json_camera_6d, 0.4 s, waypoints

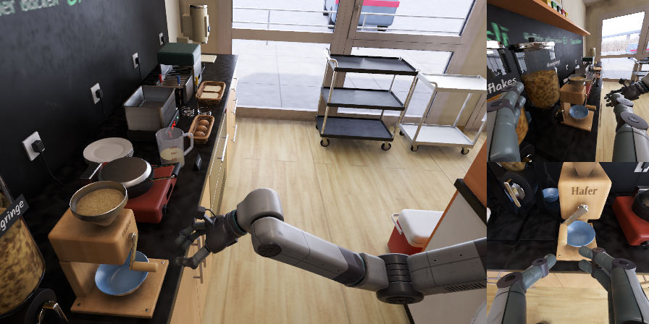R -147 213 725, -81 47 34, 0 -58 81, 33, tips 0 -26 145, 12 24 146, -12 24 146. L -242 211 315, -34 -49 80, 93 -4 36, 126, tips 0 75 145, 12 -74 147, -12 -74 147. Camera 1724, 3 -82 -58
{"right": {"position": [-0.147, 0.213, 0.725], "rotation": [-0.582, -0.660, -0.475, 0.000, -0.585, 0.811], "gripper": 0.033, "thumb": [0.000, -0.026, 0.145], "index": [0.012, 0.024, 0.146], "middle": [-0.012, 0.024, 0.146]}, "left": {"position": [-0.242, 0.211, 0.315], "rotation": [0.148, -0.870, -0.471, 0.930, -0.039, 0.365], "gripper": 0.126, "thumb": [0.000, 0.075, 0.145], "index": [0.012, -0.074, 0.147], "middle": [-0.012, -0.074, 0.147]}}

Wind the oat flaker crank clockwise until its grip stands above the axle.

{"right": {"position": [-0.179, 0.243, 0.733], "rotation": [-0.634, -0.652, -0.415, 0.057, -0.575, 0.816], "gripper": 0.037, "thumb": [0.000, -0.028, 0.145], "index": [0.012, 0.027, 0.147], "middle": [-0.012, 0.027, 0.147]}, "left": {"position": [-0.242, 0.211, 0.315], "rotation": [0.150, -0.869, -0.471, 0.930, -0.038, 0.365], "gripper": 0.126, "thumb": [0.000, 0.075, 0.145], "index": [0.012, -0.074, 0.147], "middle": [-0.012, -0.074, 0.147]}}
